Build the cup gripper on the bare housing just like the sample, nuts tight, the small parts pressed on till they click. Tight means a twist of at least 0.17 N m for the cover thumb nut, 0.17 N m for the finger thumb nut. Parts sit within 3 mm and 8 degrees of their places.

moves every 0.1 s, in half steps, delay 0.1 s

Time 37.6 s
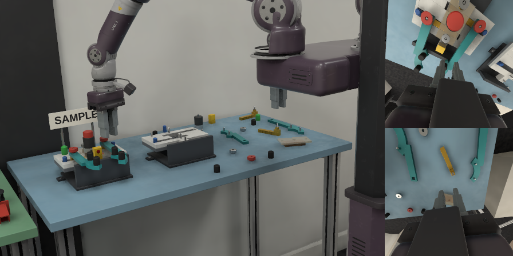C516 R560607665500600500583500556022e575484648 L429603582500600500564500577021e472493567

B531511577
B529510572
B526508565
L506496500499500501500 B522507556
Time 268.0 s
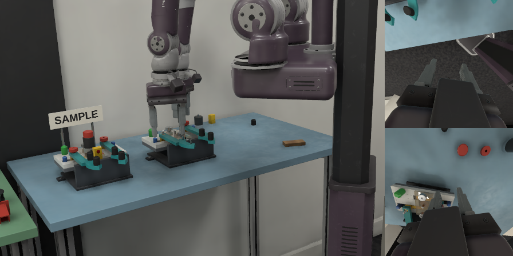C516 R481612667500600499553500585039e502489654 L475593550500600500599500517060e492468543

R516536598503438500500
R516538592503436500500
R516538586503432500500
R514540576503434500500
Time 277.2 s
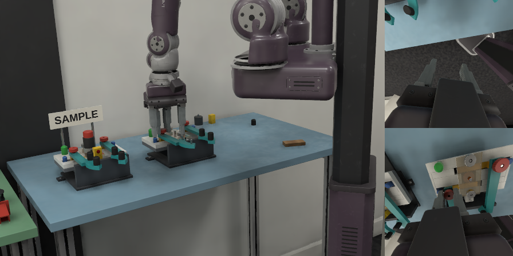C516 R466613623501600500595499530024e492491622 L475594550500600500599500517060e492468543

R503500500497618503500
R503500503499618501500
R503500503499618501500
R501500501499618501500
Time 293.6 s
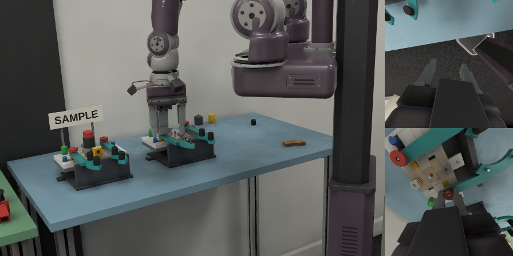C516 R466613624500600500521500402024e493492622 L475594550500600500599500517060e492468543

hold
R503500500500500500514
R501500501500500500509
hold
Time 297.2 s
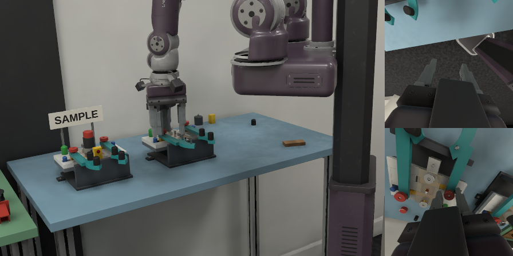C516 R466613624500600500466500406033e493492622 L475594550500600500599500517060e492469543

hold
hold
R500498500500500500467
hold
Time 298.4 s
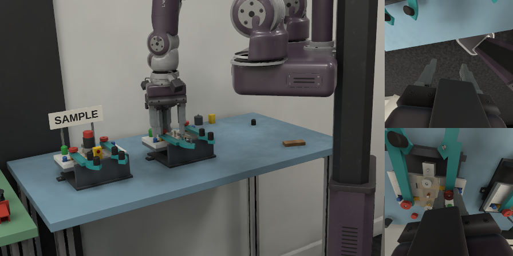C516 R466613624500600500419500441023e493491622 L475594550500600500599500517060e492469543

R500500500499614501500
R501498499499614501500
R501498499499614501500
R503498500499614501500
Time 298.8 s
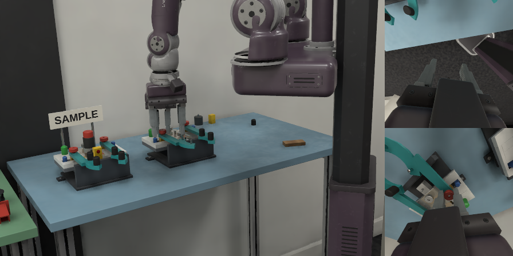C516 R466613623500600500402500520023e493492622 L475594550500600500599500517060e492469543

R503498500499614501500
R503498500499614501500
R501498501499614501500
R501498501499614501500
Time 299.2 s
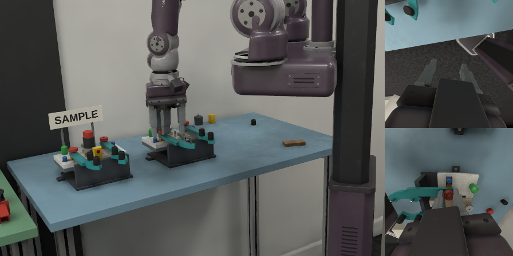C516 R466613623500600500448500586023e493492622 L475594550500600500599500517060e492469543

R501498501499614501500
R501498501499612501500
R501498501499614501500
R501498501499614501500
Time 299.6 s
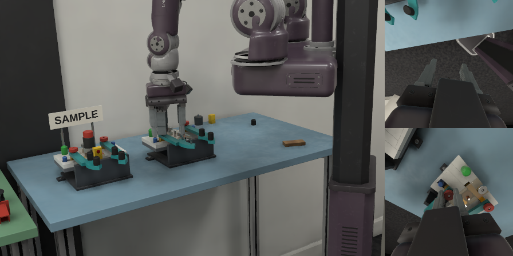C516 R466613623500600500528500596023e493492622 L475594550500600500599500517060e492469543

R501498501499616501500
R501498501499612501500
R501498501499614501500
R501498501500614500500
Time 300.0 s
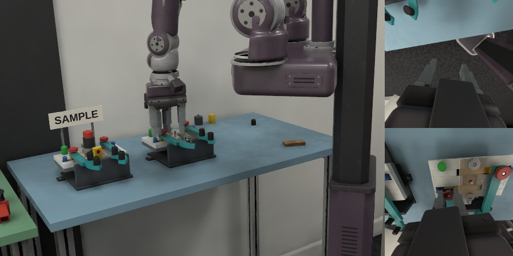C516 R466613623500600500585500552023e493492622 L475594550500600500599500517060e492469543

R501498501500614500500
R501498501500612500500
R501498501499614501500
R501498501500612503500
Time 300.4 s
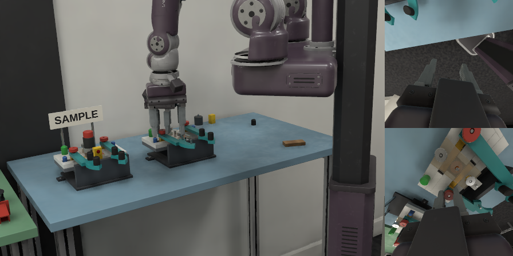C516 R466613623500600500596500472023e493492622 L475594550500600500599500517060e492469543

R503498500501614501500
R501498501500614500500
R501498501499606501500
R501496501499568501500
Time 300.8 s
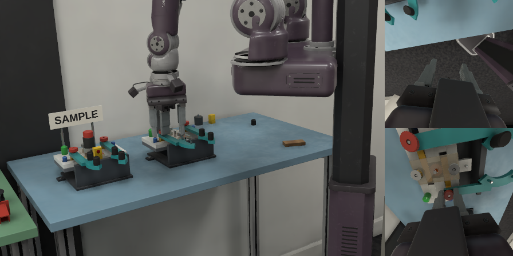C516 R466614623500600500544500410023e493492622 L475594550500600500599500517060e492469543

R503496500500526500500
hold
hold
hold
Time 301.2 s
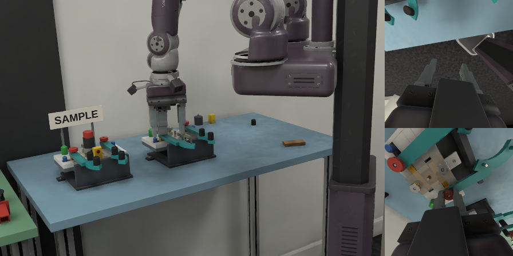C516 R466613624500600500515500401023e493492622 L475594550500600500599500517060e492469543

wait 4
R503496500500500500515
R503496500500500500509
hold
hold
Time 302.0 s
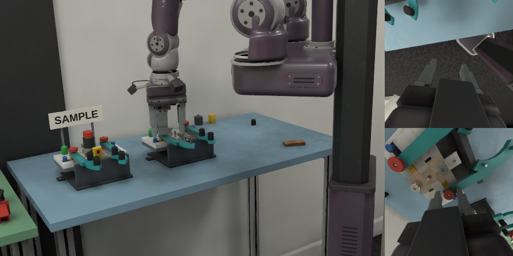C516 R466613624500600500515500401033e493492622 L475594550500600500599500517060e492469543

R500498500500476500500
R500498500503432500500
R503498500503400500500
R504498499500390500500
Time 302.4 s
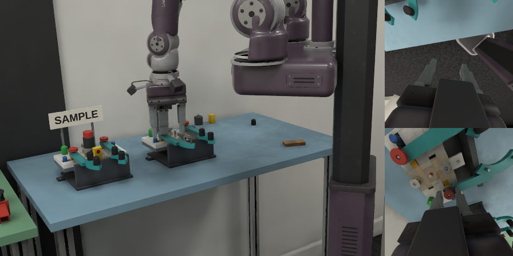C516 R466613624500600500546501411032e493492622 L475594550500600500599500517060e492469543

R503498500500388500500
R503500500503388500500
R503500500503386500500
R503498500501388499500
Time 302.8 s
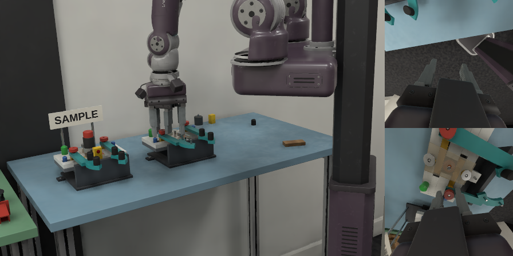C516 R466613623499600501596501473032e493492622 L475594550500600500599500517060e492469543

R503498500501390499500
R503498500500390500500
R503498500500388500500
R500498500501388499500
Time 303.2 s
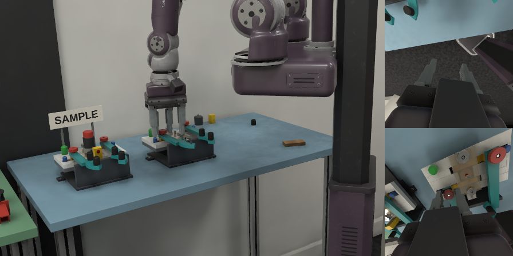C516 R467613623500600500591500542032e493491622 L475594550500600500599500517060e492469543

R500498500501390499500
R503498500500388500500
R503498500501388501500
R503498500503388500500
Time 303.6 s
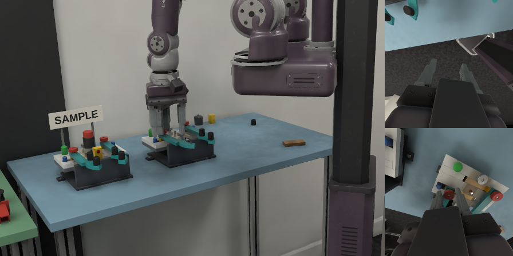C516 R466613623500600500531500595032e493491622 L475594550500600500599500517060e492469543

R503498500503390500500
R501500501501388499500
R501500501501412499500
R501498499500456500500
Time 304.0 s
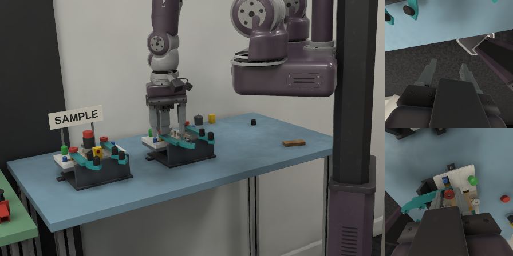C516 R467613624500600500451500587032e493492622 L475594550500600500599500517060e492469543

hold
R503498500
hold
R501498501500502500468
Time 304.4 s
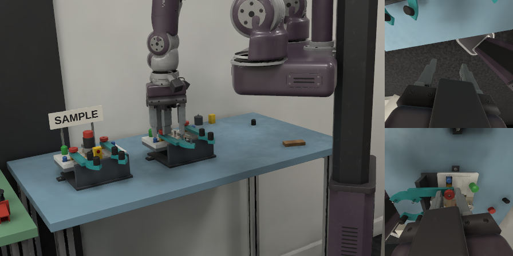C516 R467613623500600500435500576032e493491622 L475594550500600500599500517060e492469543

hold
hold
hold
R501498499500524500500
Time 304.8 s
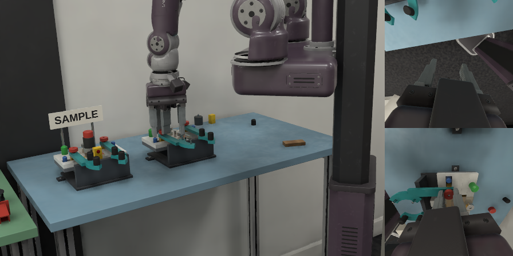C516 R467613624500600500435500576023e493492622 L475594550500600500599500517060e492469543

R501500499500566500500
R503500500499598501500
R501500501499610501500
R501500501500612500500
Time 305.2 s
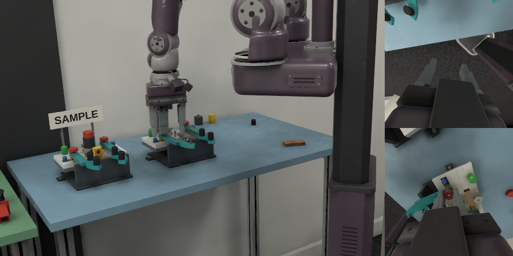C516 R466613623500600500492500600023e493492622 L475594550500600500599500517060e492469543

R501500501500610500500
R501500501499610501500
R501500501499610501500
R501500501500612500500
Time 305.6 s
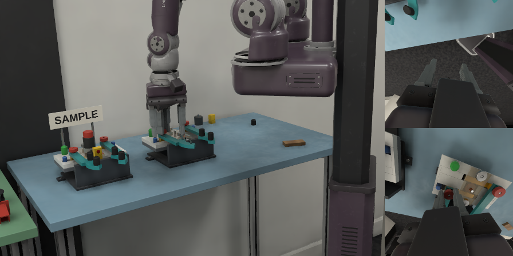C516 R466613623500600500559500581023e493492622 L475594550500600500599500517060e492469543

R501500501500612500500
R501502501499602501500
R503502503499586501500
R503502503499572501500
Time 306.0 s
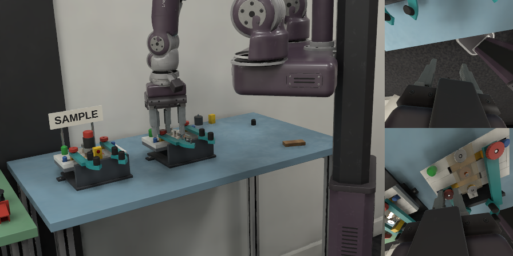C516 R466613623500600500599500512023e493492622 L475594550500600500599500517060e492469543

R503502503499568501500
R503502503500552500500
R503502503501528501500
hold
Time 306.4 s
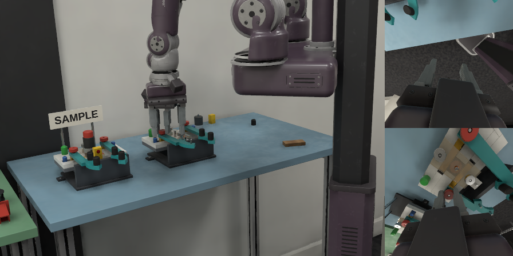C516 R466613623500600500597500476023e493492622 L475594549500600500599500517060e492469543

hold
R504502501500500500500
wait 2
R504502501500510500500
R504502501500522500500
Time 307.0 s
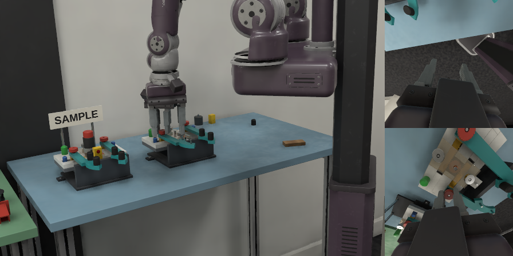C516 R466613623500600500597500475023e493492622 L475594550500600500599500517060e492469543

R504502501500540500500
R504504501500556500500
R504504501500564500500
R504504501499562501500
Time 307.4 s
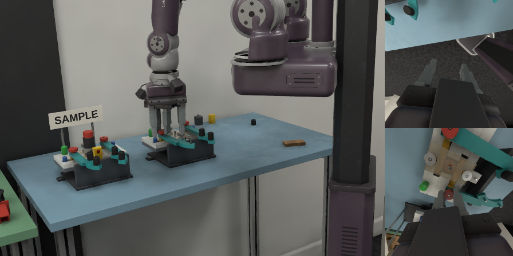C516 R466613624500600500584500446024e493492622 L475594550500600500599500517060e492469543

R504504501500540500500
R504502501500516500500
hold
hold
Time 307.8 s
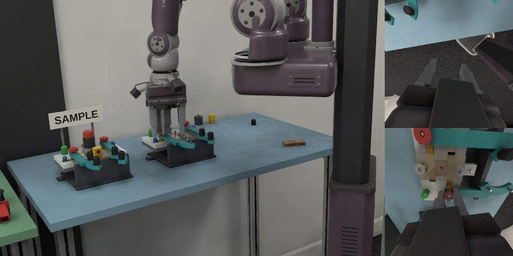C516 R466613624500600500569500428024e493492622 L475594550500600500599500517060e492469543

R503498500
hold
hold
hold
R503498500500500500514
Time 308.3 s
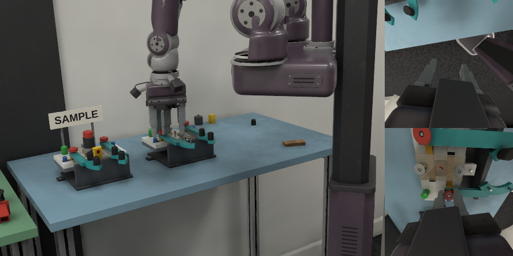C516 R467613624500600500569500428024e494492622 L475594550500600500599500517060e492469543

R501498501500500500509
hold
hold
hold
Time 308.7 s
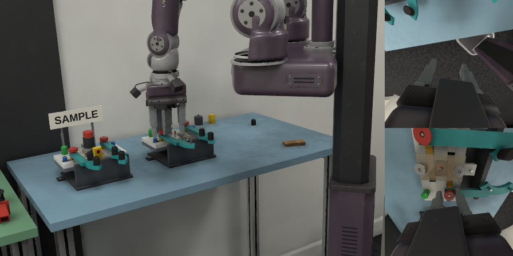C516 R466613624500600500569500428033e494492622 L475593550500600500599500517060e492469543

R503484503500498500500
R503466508
R496466541500490500500
R487480583500480500500
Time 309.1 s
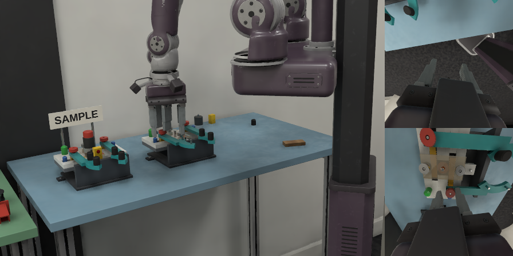C516 R466609627500600500571500430033e495488625 L475594550500600500599500517060e492469543

R482498612500472500500
R479512623503470500500
R480522624503470500500
R482528623503470500500
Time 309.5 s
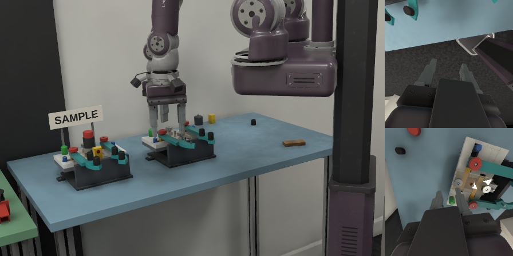C516 R461610652500600499584500446033e495494640 L475594550500600500599500517060e492469543

R483534619503470500500
R482538617503470500500
R483544610503472500500
R485550600501476501500
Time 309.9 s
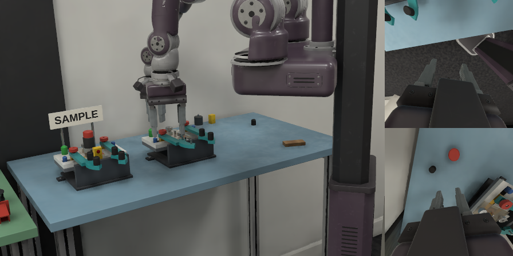C516 R457619676501600499594499465033e496508654 L475593550500600500599500517060e492468542

R489548574501482501500
R494540542503488503500
R497524517
hold
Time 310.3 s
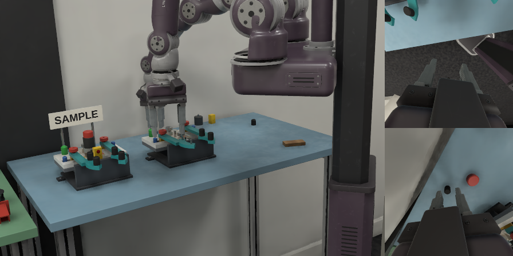C516 R455627687500600499597500474033e497520660 L475593550500600500599500517060e493468543

hold
R501498499
hold
hold
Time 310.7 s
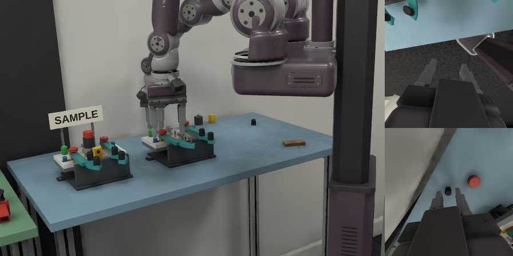C516 R455627687500600500597500474033e498522660 L475593550500600500599500517060e492469543

hold
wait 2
R500498497
hold
hold
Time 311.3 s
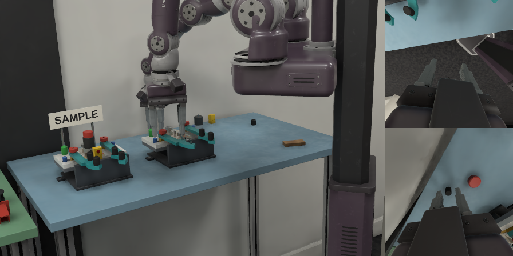C516 R455627687499600500597501474033e497522660 L475593550500600500599500517060e492469543

hold
R497502494
R494508492
R496516493
R501522496
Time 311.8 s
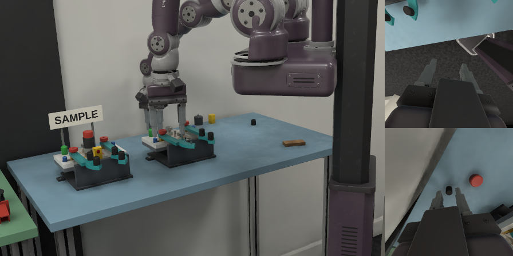C516 R454629686500600500597500474033e497525659 L475593550500600500599500517060e492468543

R503520497500500500500
R501516499
hold
R501500499500500500467
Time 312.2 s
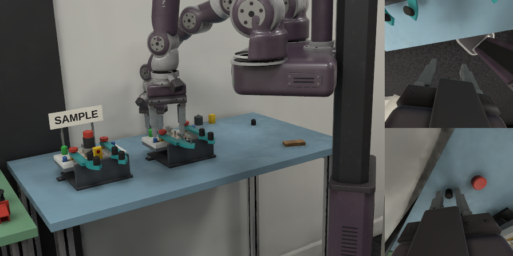C516 R454633686500600500597500474033e497529659 L475593550500600500599500517060e492468543

hold
hold
hold
R501496499
R503480497
